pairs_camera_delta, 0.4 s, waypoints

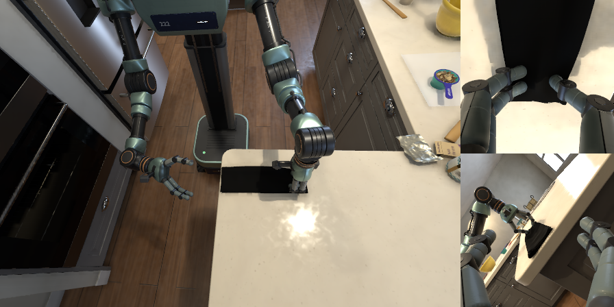R -140 86 677, 91 27 -31, -13 91 40, 109, tips 0 -64 146, 12 62 147, -12 62 147. L 211 85 676, 8 47 88, 7 -88 47, 29, tips 0 25 145, 12 -21 146, -12 -21 146. Camera 1586, -9 -47 -88

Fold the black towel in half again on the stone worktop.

R: position x=+1 y=+0 z=+0 rotation rx=+0.0 ry=-0.1 rz=+0.0 grip=+1 thumb thumb_x=+0 thumb_y=+0 thumb_z=+0 index index_x=+0 index_y=+0 index_z=+0 middle middle_x=+0 middle_y=+0 middle_z=+0 | L: position x=+15 y=+1 z=+0 rotation rx=+0.3 ry=+0.0 rz=-0.1 grip=+1 thumb thumb_x=+0 thumb_y=+0 thumb_z=+0 index index_x=+0 index_y=-1 index_z=+0 middle middle_x=+0 middle_y=+0 middle_z=+1
